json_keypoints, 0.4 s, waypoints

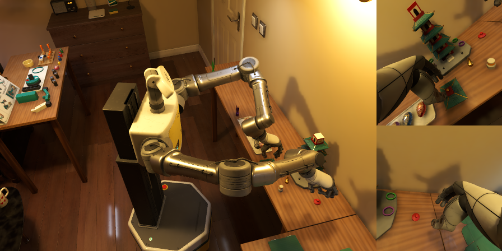R 778 -191 911, 9 4 -99, 97 -25 8, 44, tips 14 21 134, 26 81 135, 7 81 135, -11 44 71. L 588 39 859, 0 0 -100, -96 -28 0, 36, tips 14 -25 134, 26 -77 135, 7 -77 135, -11 -43 72. Base. Camera 424 -972 1995, -17 71 -68, 98 16 -8
{"right": {"points": [766.5, -195.7, 1030.4, 746.8, -183.1, 908.5, 808.5, -199.0, 913.6], "thumb": [13.7, 20.6, 134.0], "index": [25.9, 80.6, 135.4], "middle": [6.7, 80.8, 135.2], "ring": [-10.6, 43.8, 70.8]}, "left": {"points": [587.9, 39.1, 979.3, 561.1, 31.3, 859.2, 614.7, 47.0, 859.3], "thumb": [14.4, -24.7, 133.7], "index": [25.8, -76.8, 135.4], "middle": [6.6, -76.7, 134.9], "ring": [-10.7, -43.3, 71.6]}, "base": [0.0, 0.0, 0.000]}

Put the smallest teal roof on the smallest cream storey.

{"right": {"thumb": [13.5, 20.0, 133.9], "ring": [-10.6, 43.8, 70.9]}, "left": {"points": [587.1, 38.8, 929.6, 559.8, 30.8, 809.6, 614.3, 46.7, 809.6], "thumb": [14.2, -24.5, 133.8], "index": [25.8, -76.9, 135.4], "middle": [6.6, -76.8, 134.9], "ring": [-10.7, -43.3, 71.9]}}
